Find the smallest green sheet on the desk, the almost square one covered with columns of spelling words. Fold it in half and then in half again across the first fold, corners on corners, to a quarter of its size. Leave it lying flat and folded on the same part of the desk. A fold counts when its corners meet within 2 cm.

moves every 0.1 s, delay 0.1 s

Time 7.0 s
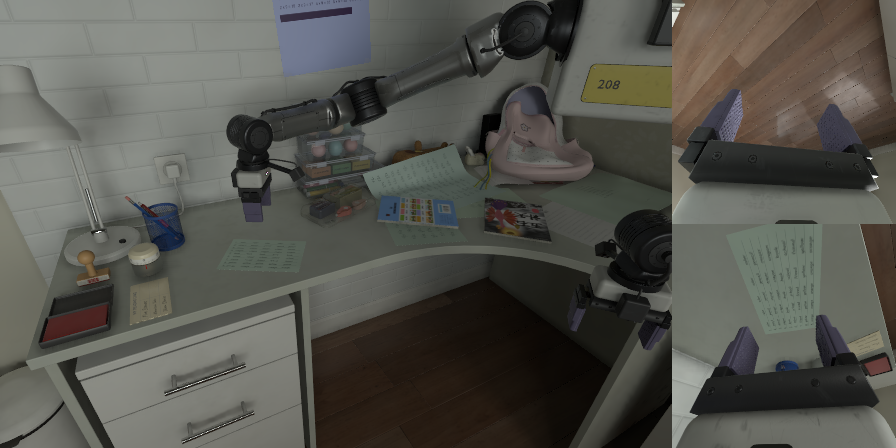C530 R454597436500600500493500400072e517545487 L613615358500600500591500459094e694571347

R500522500e500522500 L500521500e500522500
R500522500e500522500 L500522500e500522500
R500521500e500522501 L500522500e500522500
R500521500e500522501 L500521500e500522500
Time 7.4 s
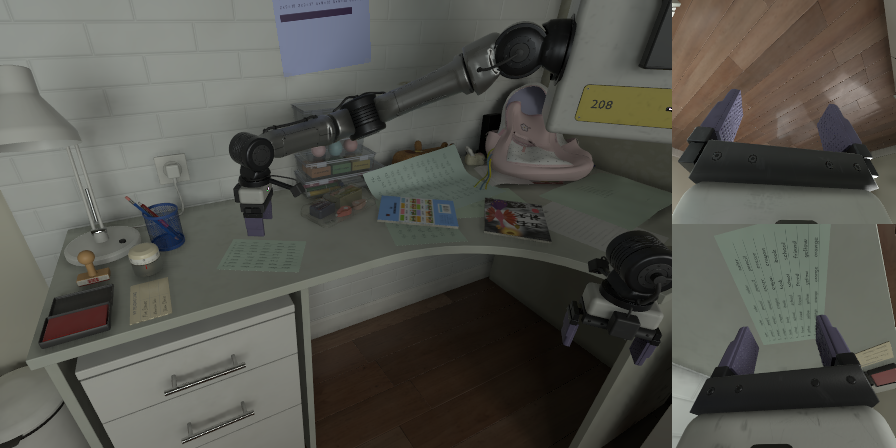C530 R454606436500600500493500400072e517554487 L613624358500600500591500459094e694581347

R500518500e500521501 L500518500e500521499
R500513500e499517502 L500513500e500517498
R500508500e500510501 L500508500e500511499
hold
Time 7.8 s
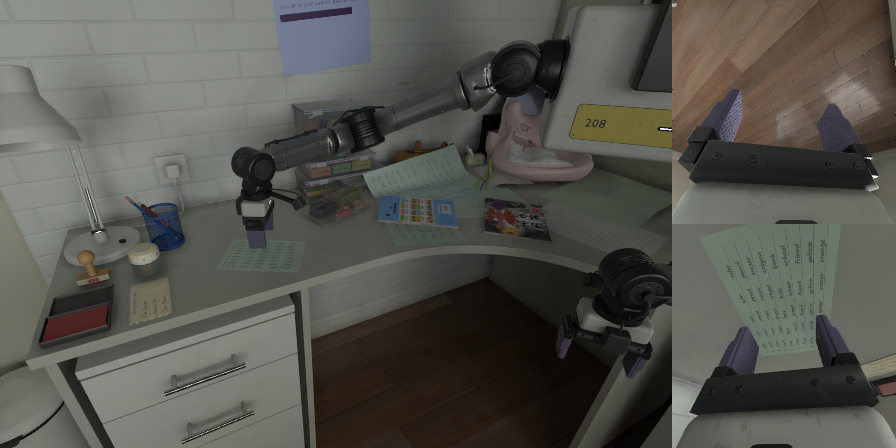C530 R454613436500600500493500400072e517563488 L613632358500600500591500459094e694589346

hold
hold
hold
R500502500 L500501500
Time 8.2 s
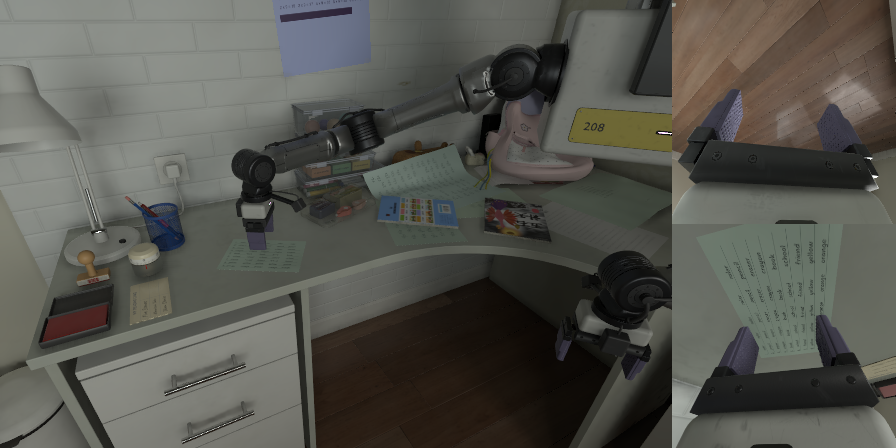C530 R454614436500600500493500400072e517563488 L613632358500600500591500459094e694590346

R500511500
R500520500
R501523500499501500500
R501519500
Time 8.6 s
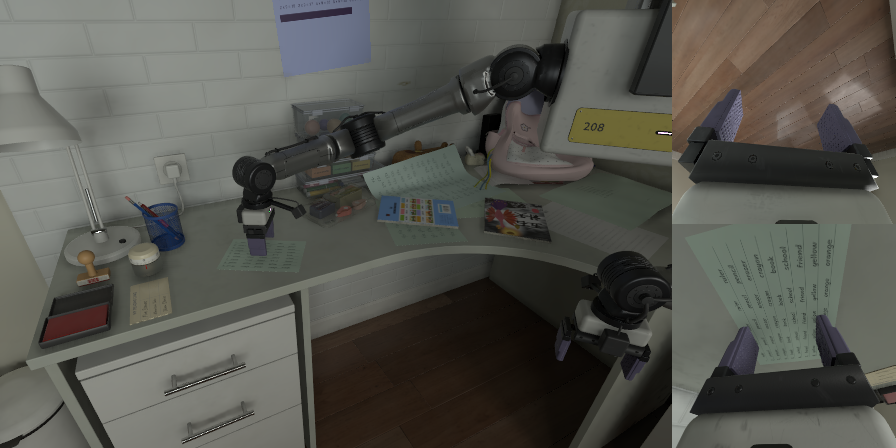C530 R454619436500600500493500400072e517565487 L613632358500600500591500459094e694590346

R500513500500500500500
R499508500
R499505500
R500505500
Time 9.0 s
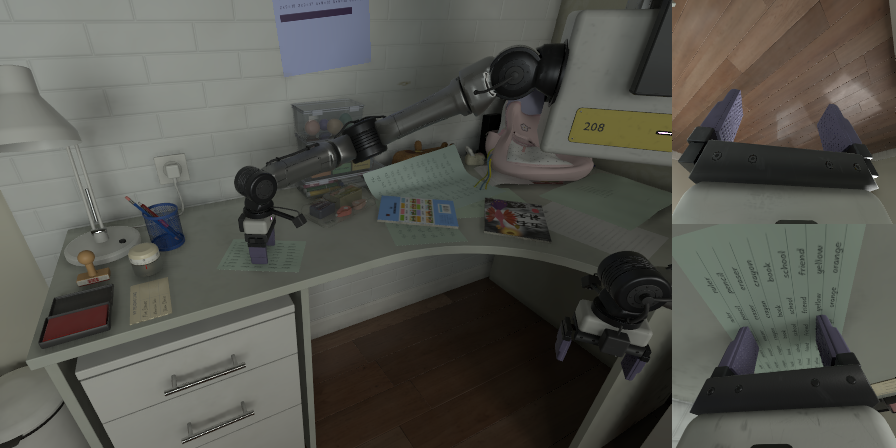C530 R454624436500600500492500400072e518568485 L613632358500600500591500459094e694590346

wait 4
R501504500
hold
hold
R502504500500500500497
hold
hold
hold
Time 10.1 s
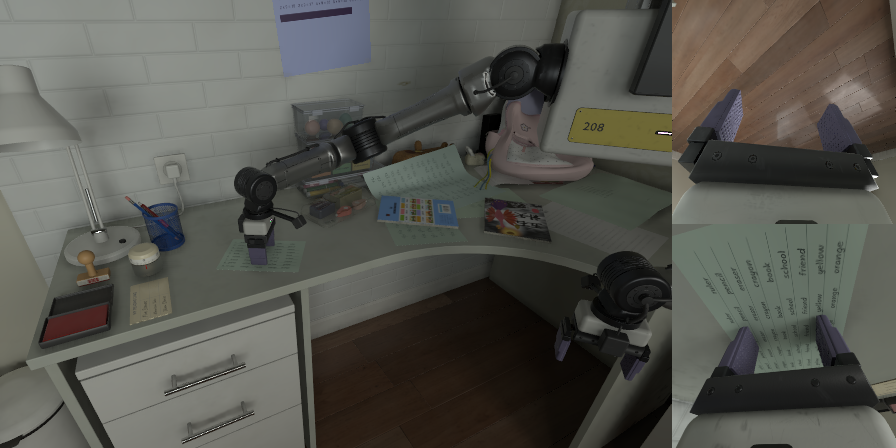C530 R453625436500600500492500400072e518568485 L613632358500600500591500459094e694590346

R502504500500500500497
hold
R502504500500500500497
hold
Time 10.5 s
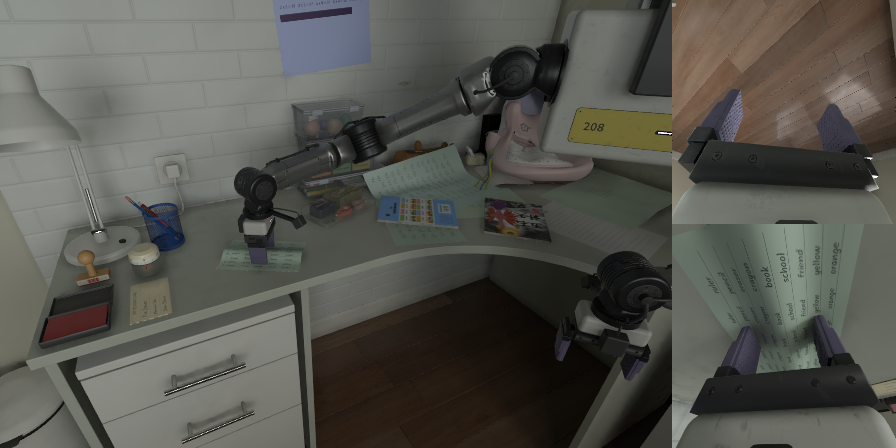C530 R453625436500600500492500400067e518568485 L613632358500600500591500459094e694590346

R502504500500500500497
hold
R502504501500500500497
hold
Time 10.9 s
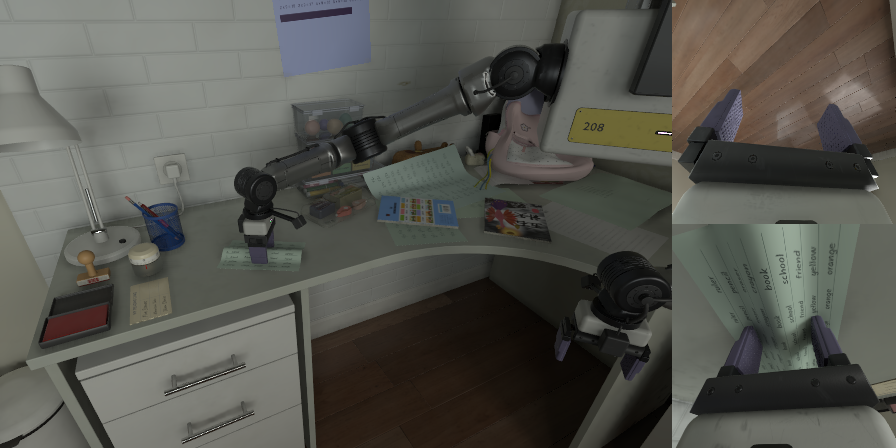C530 R453625436500600500492500400062e518568485 L613632358500600500591500459094e694590346

R502504500500500500497
hold
R502504500500500500497
hold
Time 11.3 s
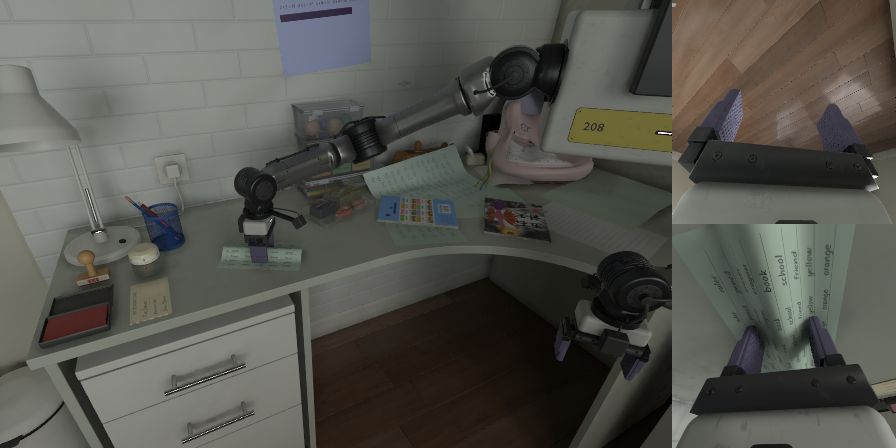C530 R453625436500600500492500400056e518568485 L613632358500600500591500459094e694590346

R502504500500500500497
hold
R501504501500500500497
hold
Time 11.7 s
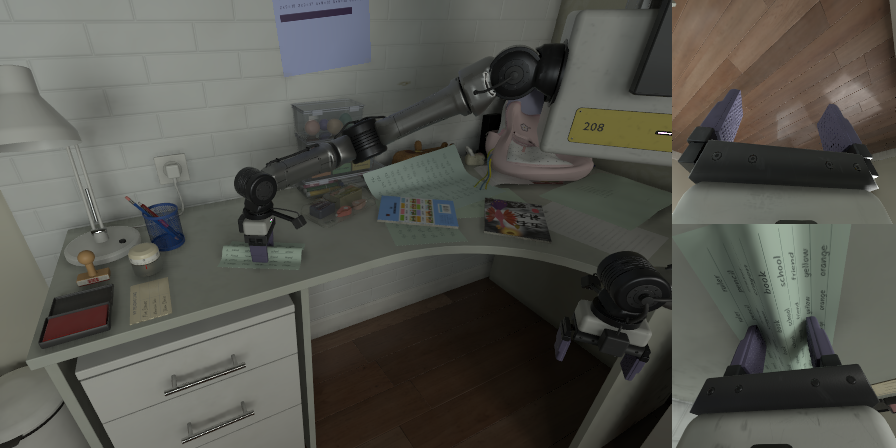C530 R454625436500600500492500400051e518568485 L613632358500600500591500459094e694590346

R502504500500500500497
hold
R502504500500500500497
hold
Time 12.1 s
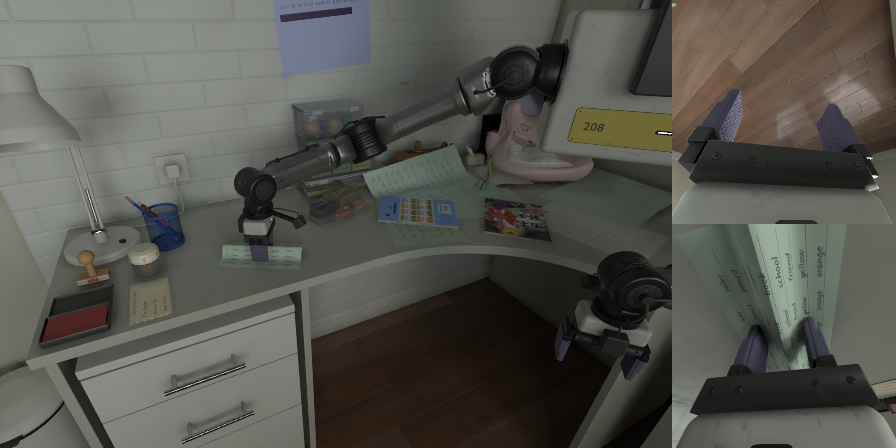C530 R453625436500600500493500400046e518568485 L613632358500600500591500459094e694590346

R502504500500500500497
hold
hold
hold
R502502501500500500497
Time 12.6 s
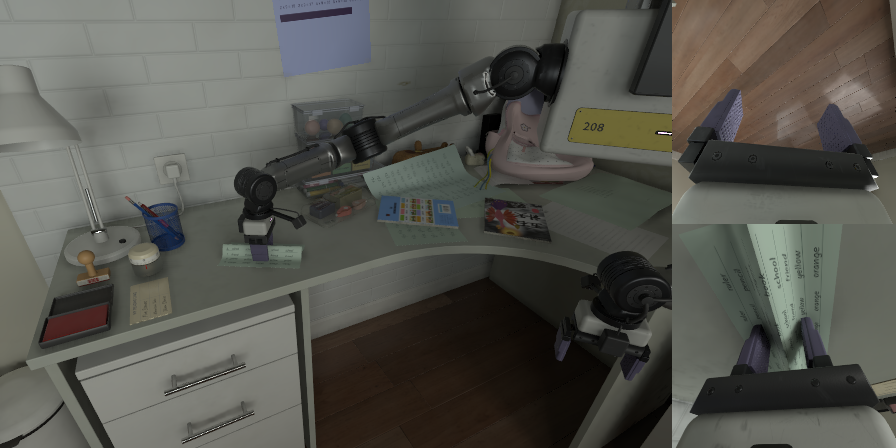C530 R453625436500600500493500400041e518568485 L613632358500600500591500459094e694590346

R502499501
R501497500500500500497
R500494500
R499493500499500500497
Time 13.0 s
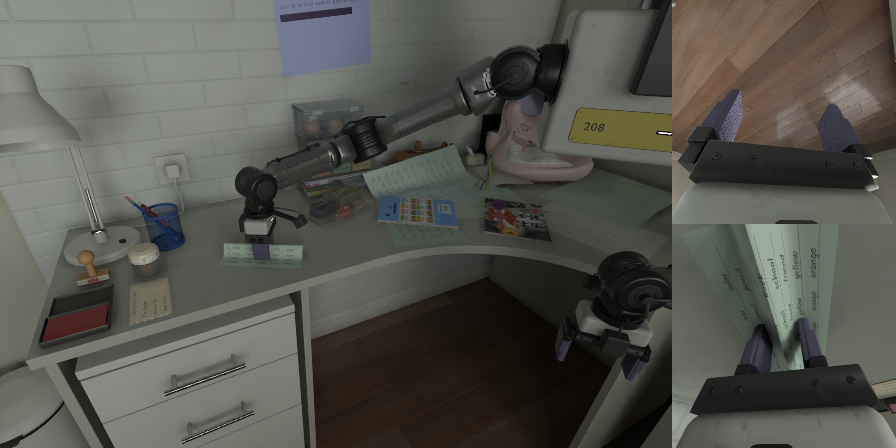C530 R454624436500600500493500400035e518568485 L613632358500600500591500459094e694590346

R500494500
R500495500500500500497
R500495500
R500495500500500500497
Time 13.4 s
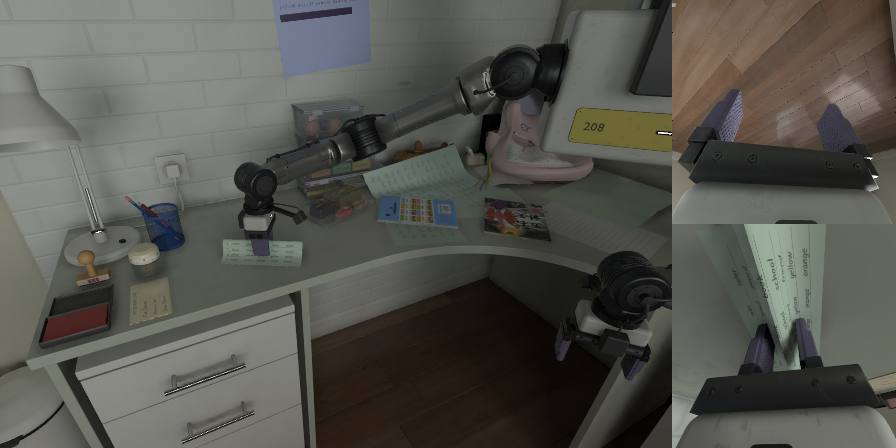C530 R454622436500600500493500400029e518567486 L613632358500600500591500459094e694590346

R500496500
R500497500500500500497
R500497500
hold
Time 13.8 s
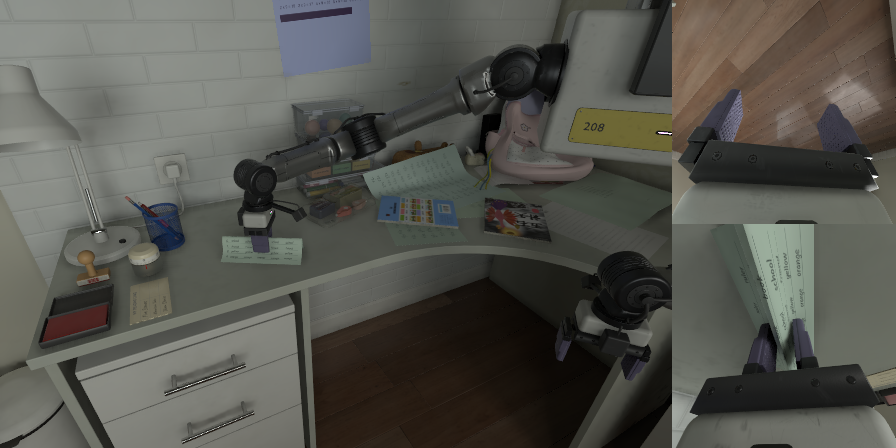C530 R454620436500600500493500400023e518566487 L613632358500600500591500459094e694590346

hold
hold
R500499500500500500497
R500498500
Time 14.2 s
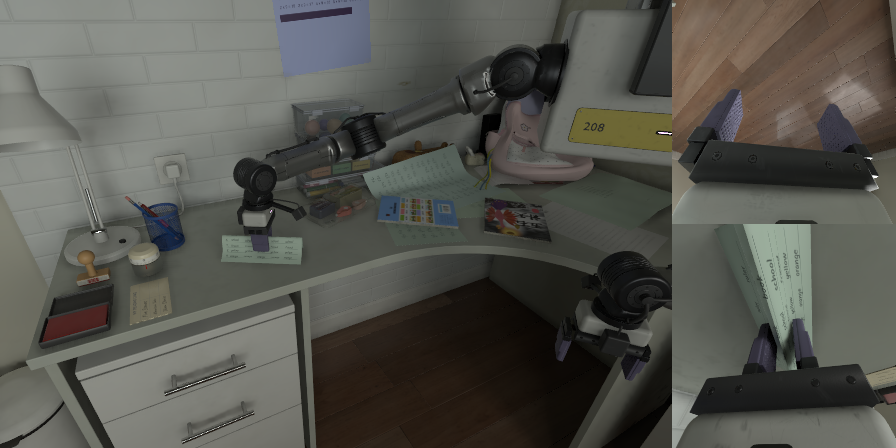C530 R454619436500600500493500400023e518566487 L613632358500600500591500459094e694590346

R500496500500500500497
R500495500
R500495500500500500497
R500495500
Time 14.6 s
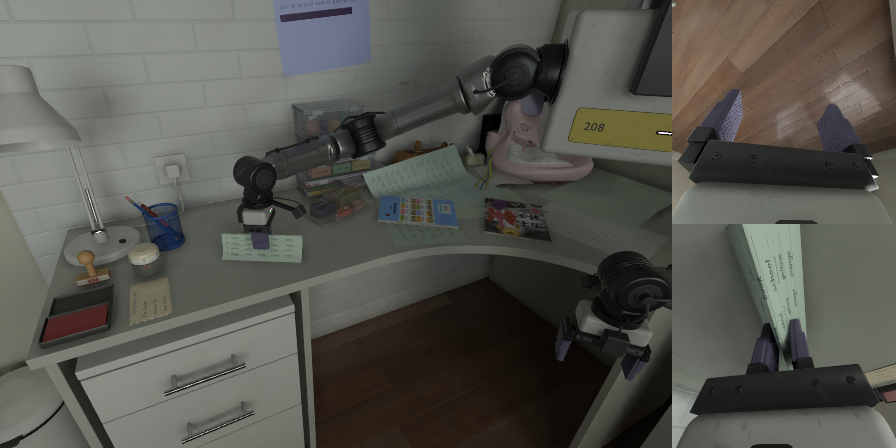C530 R454618436500600500493500400017e518565487 L613632358500600500591500459094e694590346

R500496500500500500497
R500496500
R500497500500500500497
R500497500
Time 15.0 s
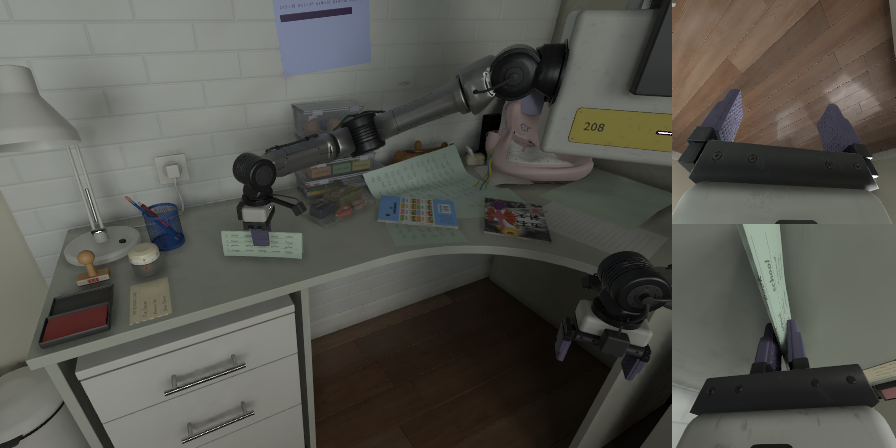C530 R454616436500600500493500400011e517565487 L613632358500600500591500459094e694590346

R500498500500500499497
R500498500
R500499500500500500500
hold
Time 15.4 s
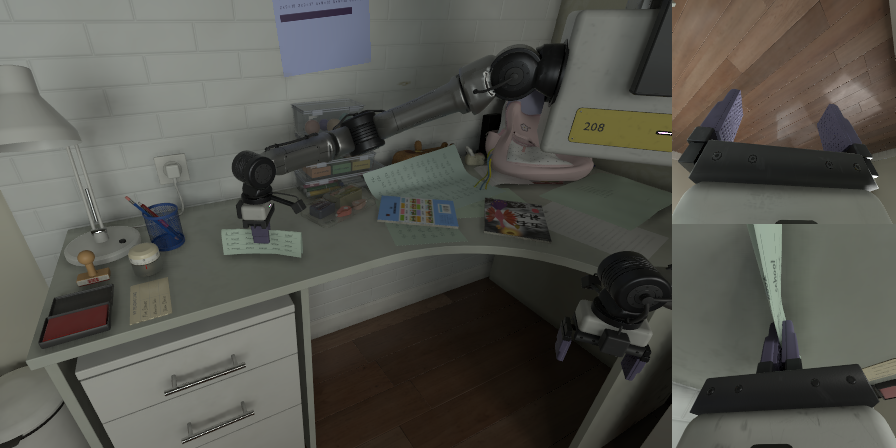C530 R454615436500600500493500400002e517564487 L613632358500600500591500459094e694590346

hold
hold
hold
hold
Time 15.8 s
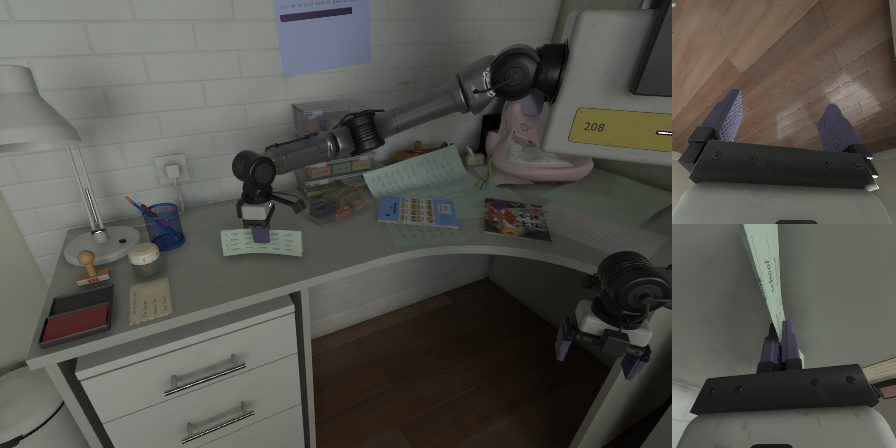C530 R454615436500600500493500400002e517564488 L613632358500600500591500459094e694590346

R502500501508500499500
R503499503516500499500
R505498503519500499500
R507499503519500499500
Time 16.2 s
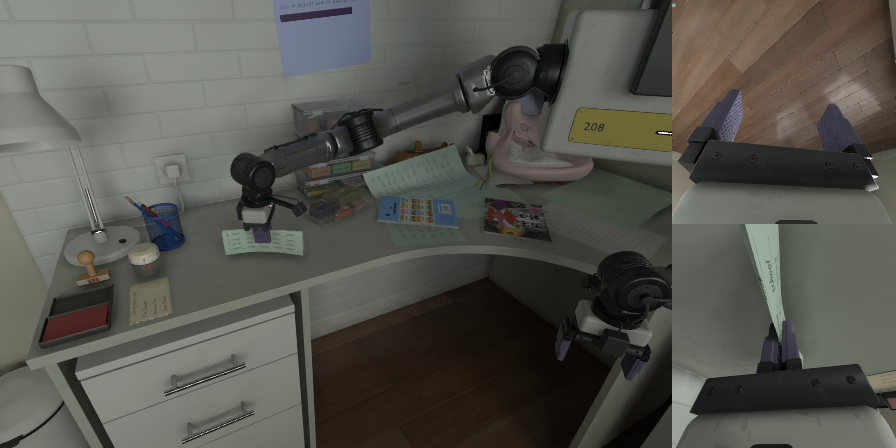C530 R455615437501599514493514401002e516563485 L613632358500600500591500459094e694590346

R510501503519500499500
R511502502520500499500
R510504501520500498500
R507504500519500498500
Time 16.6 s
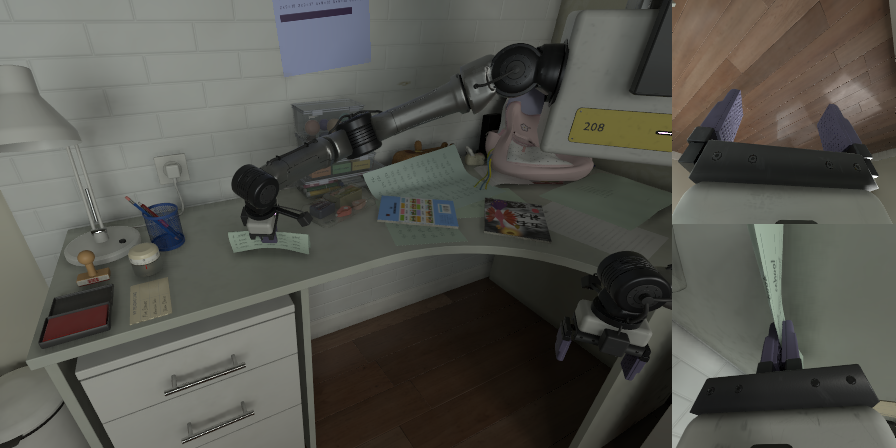C530 R459615438503591541493541409002e514563479 L613632358500600500591500459094e694590346

R504505499518500499500
R502505499517500499500
R501505498516500499500
R500504497514500499500e499500475
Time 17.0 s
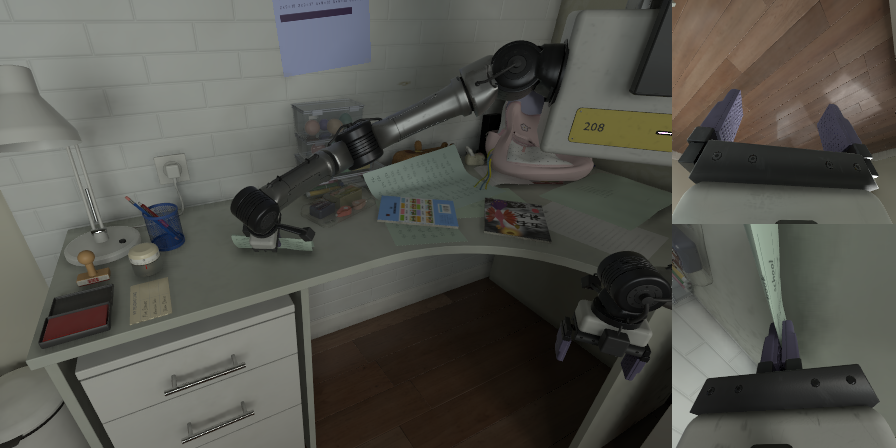C530 R460617438505578562494563422002e513566468 L613632358500600500591500459094e694590346

R500506496509500500500e499499481
R499507495
R500508494
R500507495
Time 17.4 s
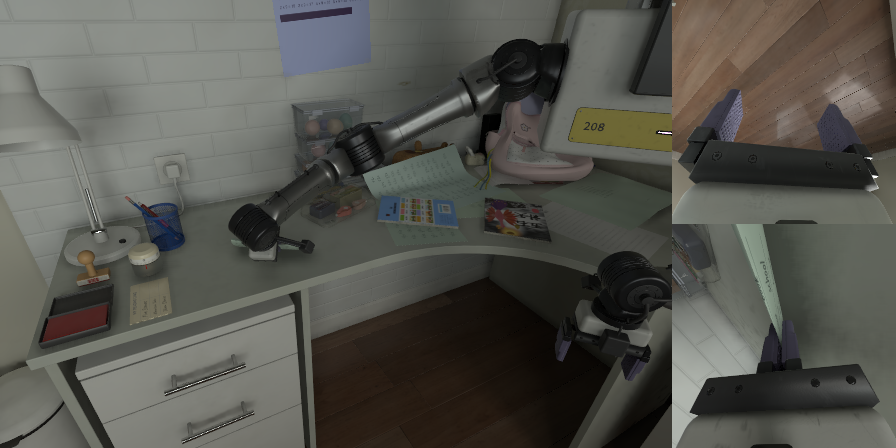C530 R460620436505571570494571429002e513566460 L613632358500600500591500459094e694590346

R500504496
hold
L500500500
hold
R500500500500500500540
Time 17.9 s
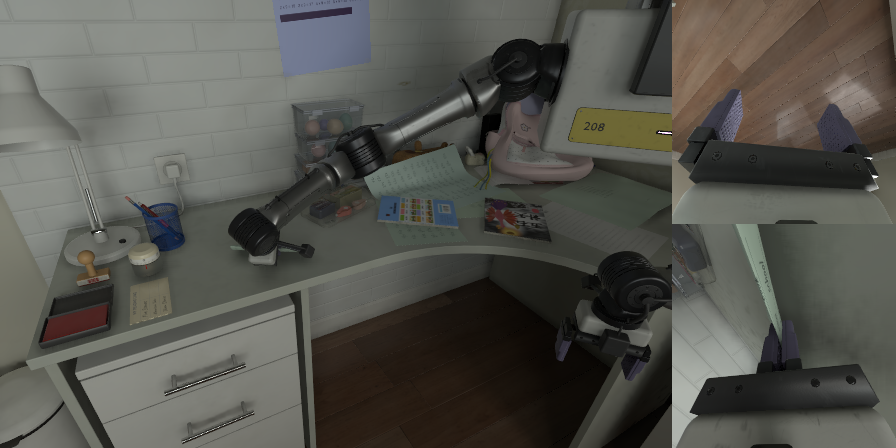C530 R460621434505571570494570429002e514567457 L613632358500600500591500459094e694590346

R500499500500500500540
R500498499500500500540
R499496499500500500540
R499494498500500500535
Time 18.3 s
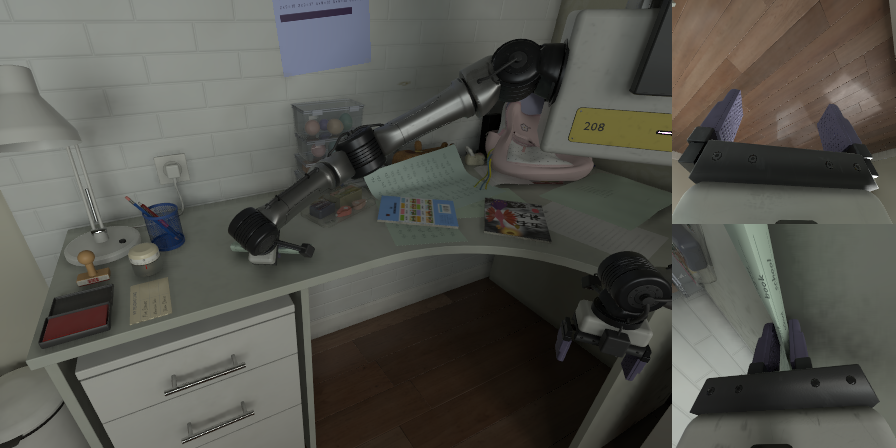C530 R460621434505571570494570429020e514567457 L613632358500600500591500459094e694590346

R500494497498500500500
R500495496496500500500
R500496492492500500500
R499497488489500501500
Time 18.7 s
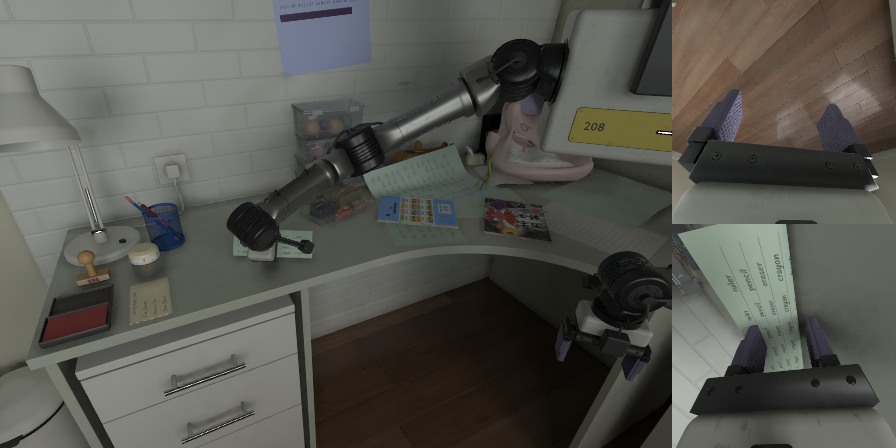C530 R460618433505574567494568427050e513566458 L613632358500600500591500459094e694590346

R499497482486500501500
R498497478484500501500
R498496476483500501500
R499496478483500501500
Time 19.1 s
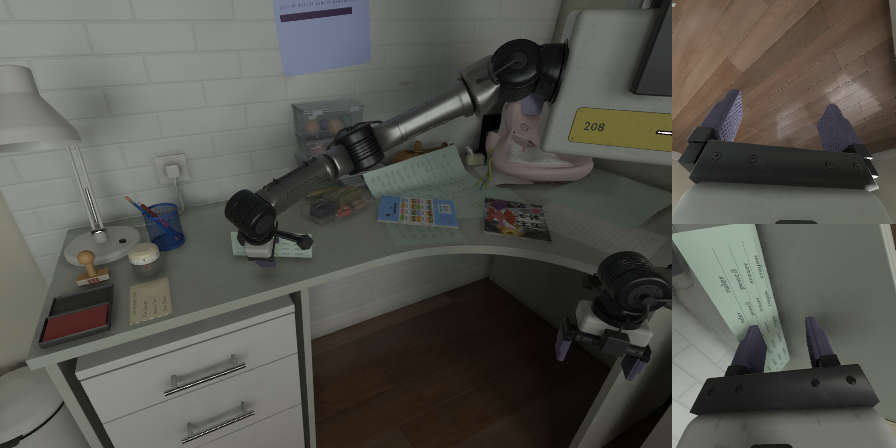C530 R459617425504586551493551414050e513566460 L613632358500600500591500459094e694590346

R500497486489500501500
R499499496495500500500
hold
R500500500
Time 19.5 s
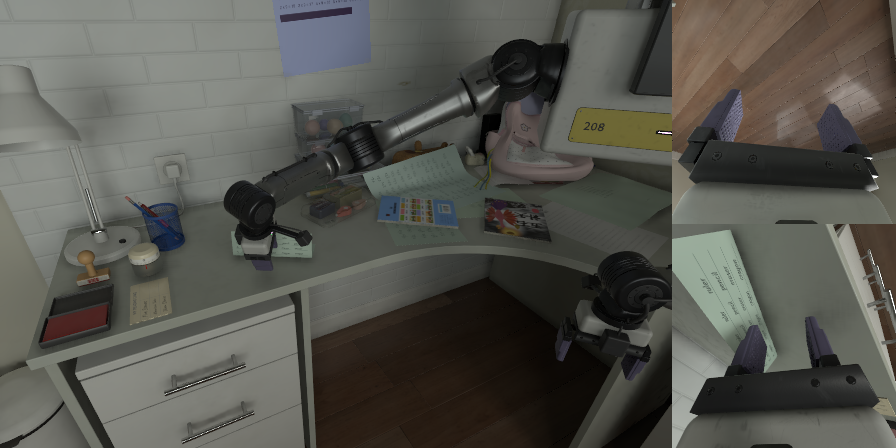C530 R459616420503592538493539408050e513566462 L613632358500600500591500459094e694590346

hold
R500500500500503501490
R500500501499509502500
R501500501497515503500
R501500501497518504500
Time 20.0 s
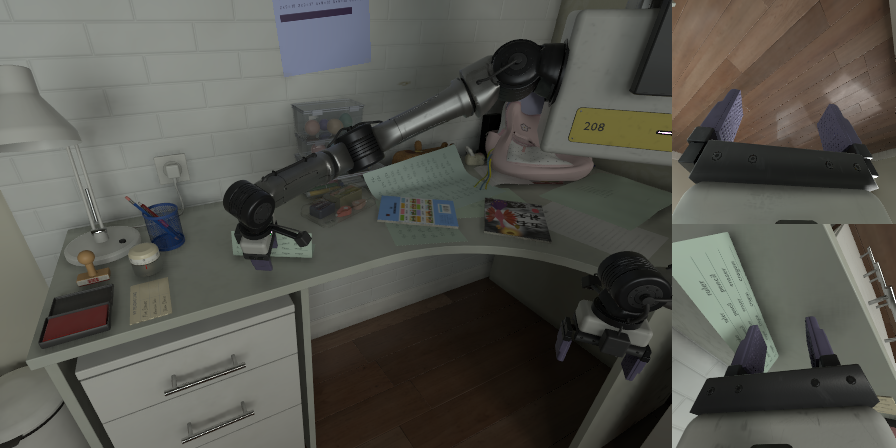C530 R459616420504593538487538408050e513566462 L613632358500600500591500459094e694590346

R501500501497518504500
R500500501497517504500
R500499501496517504500
R501500501496518504500
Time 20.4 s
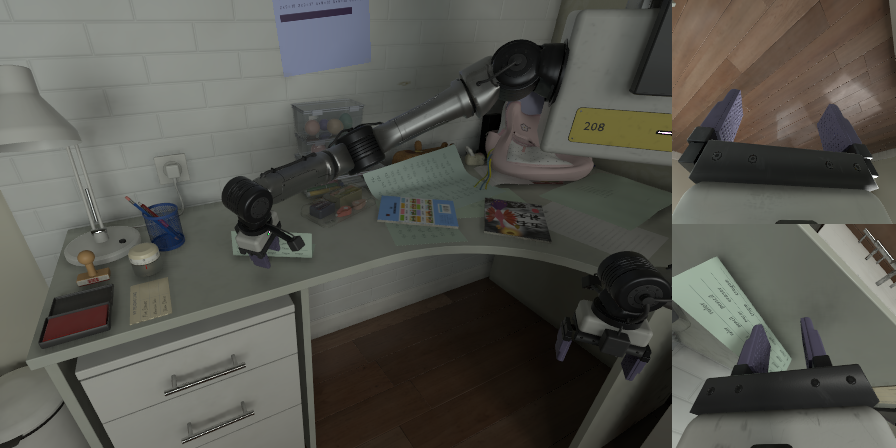C530 R459616420508595532463532413040e514567463 L613632358500600500591500459094e694590346

R501500501497518503500
R501500501497518503500
R500500500496518504500e500501507
R500500501496517504500
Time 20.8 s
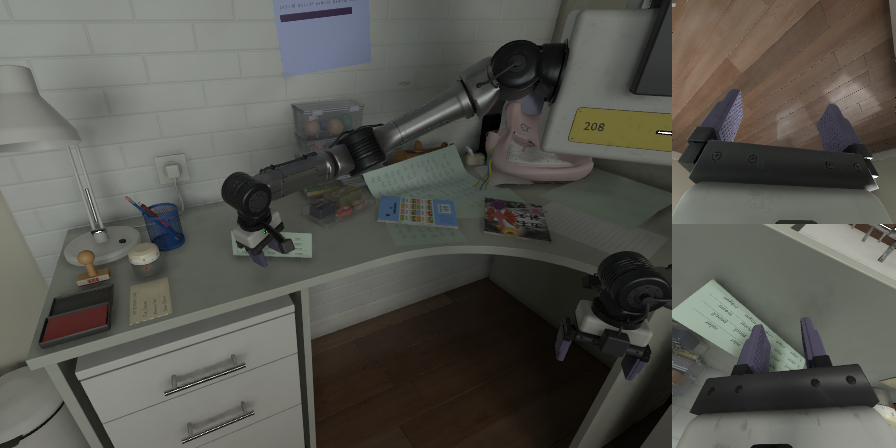C530 R459616421510596525440526424040e515569465 L613632358500600500591500459094e694590346

R500499502497517504500
R500499501497518504500
R500500500497518504500
R500500500497518503500
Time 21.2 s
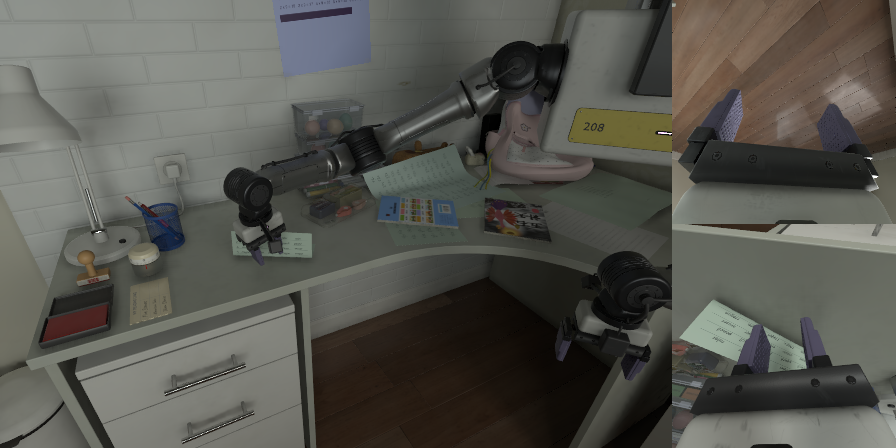C530 R459616421509598517421518441040e516570468 L613632358500600500591500459094e694590346

R500500501497517503500
R500500501496517504500
R500500501496518504500
R500500501497518504500
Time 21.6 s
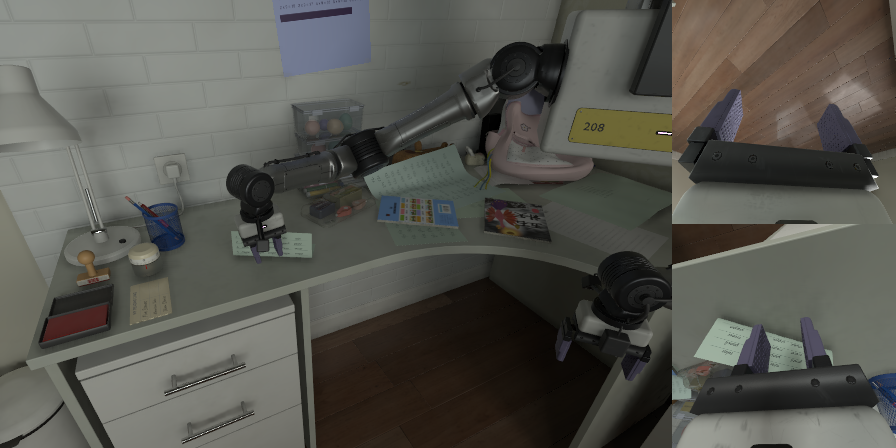C530 R459616421508599510408511463040e517572470 L613632358500600500591500459094e694590346

R499500501497517504500
R499499501497517504500
R499499501497518504500
R500500501496518504500
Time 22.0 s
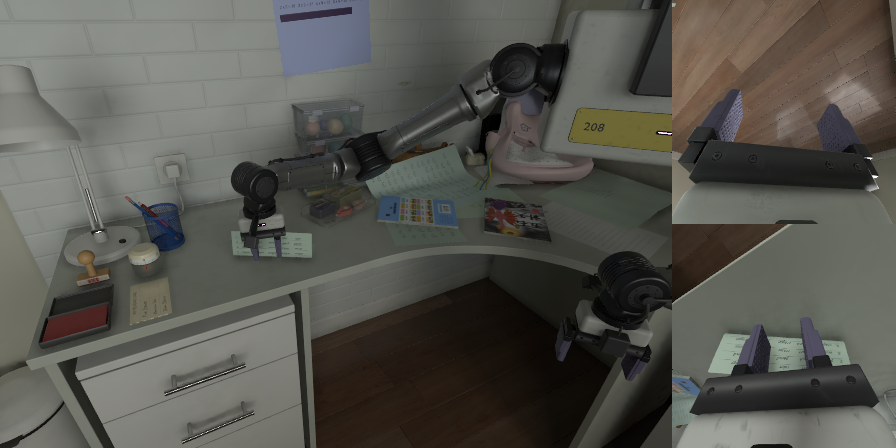C530 R459615422504600504401504487040e520575472 L613632358500600500591500459094e694590346

R500501504497515503500
R501500511
R501500516
R500500517500500500500
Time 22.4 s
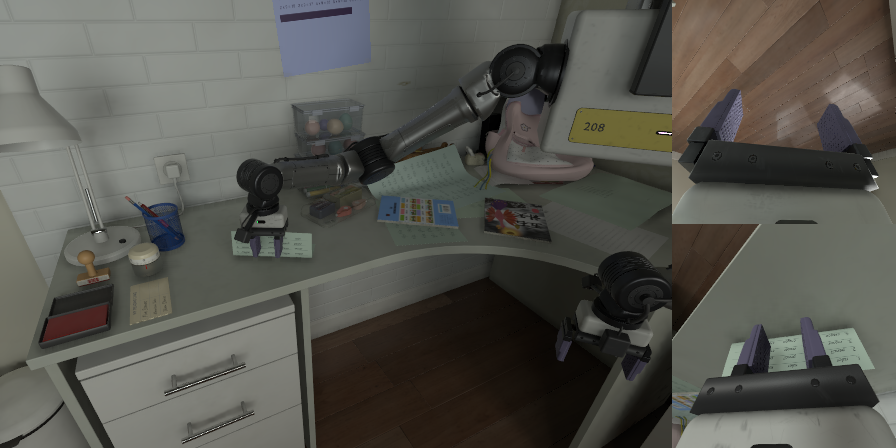C530 R459615424500600500400500507040e522578475 L613632358500600500591500459094e694590346

R500501515
R501502512
R501504510
R501505510
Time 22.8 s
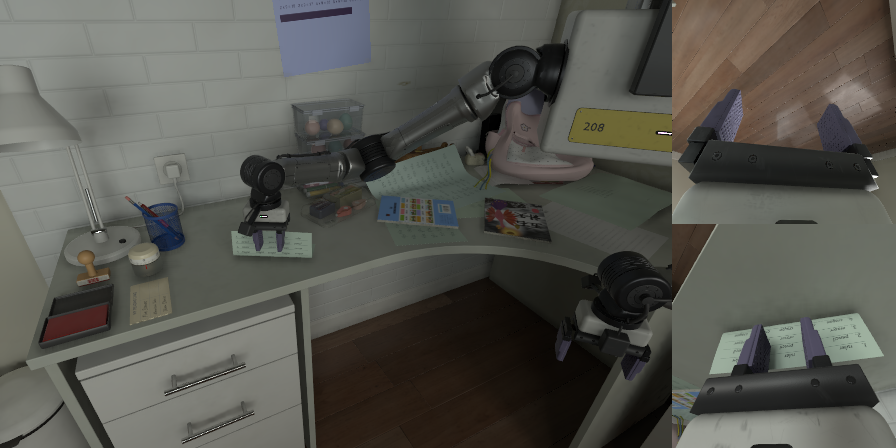C530 R460616430500600500400500507040e524578480 L613632358500600500591500459094e694590346

R501506510
R500508509
R500509507
R501510505
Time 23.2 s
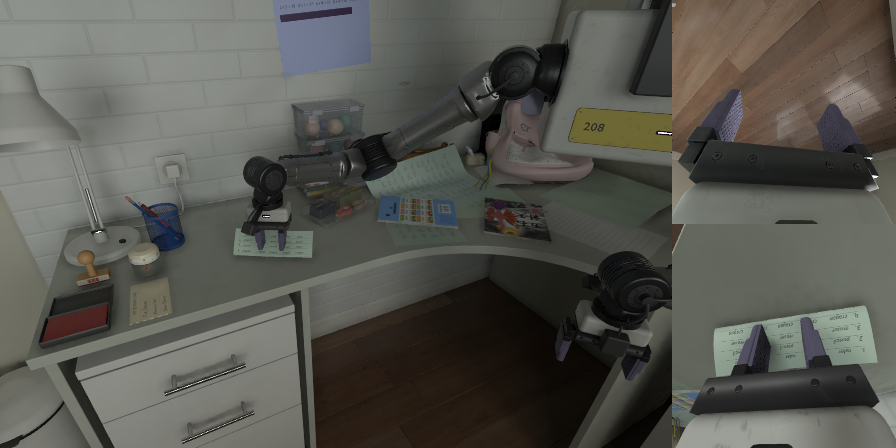C530 R460618434500600500400500507040e525579483 L613632358500600500591500459094e694590346

R501510504
R500511503
R500509502e501500503
R500505501
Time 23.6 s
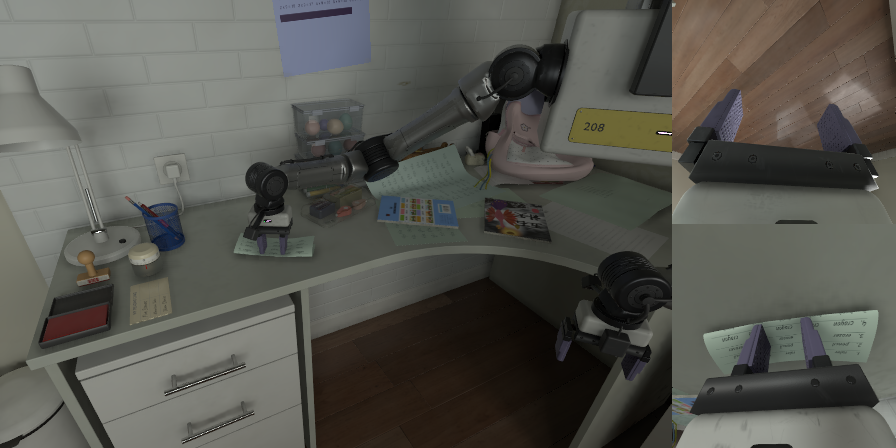C530 R460623436500600500400500507040e526580483 L613632358500600500591500459094e694590346

hold
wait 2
R500500500500500500524
hold
R500501500
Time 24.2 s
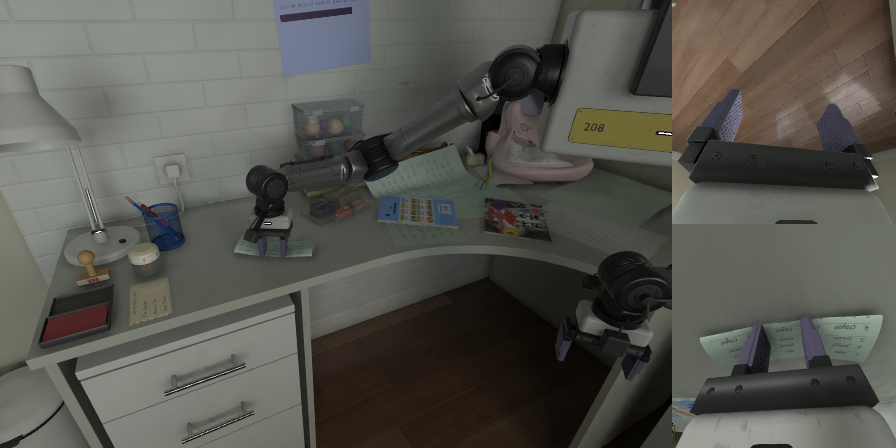C530 R460624436500600500400500507040e526580484 L613632358500600500591500459094e694590346

hold
hold
hold
hold
